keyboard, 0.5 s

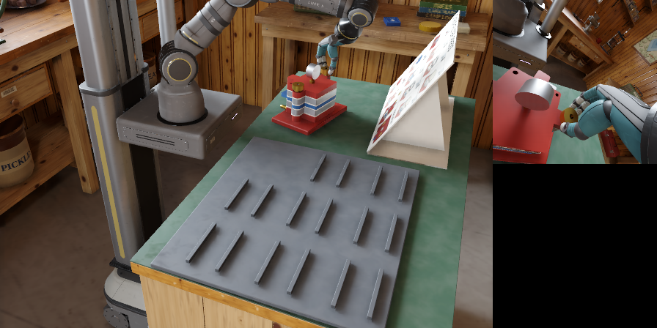R 224 530 1297, 0 100 1, -47 0 88, 24, tips 14 21 104, 18 58 105, 3 56 105. Base. Camera 657, 0 55 84, 100 1 0

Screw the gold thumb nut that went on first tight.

> z10 thumb -1 -14 1 index 0 11 1 middle 0 9 0
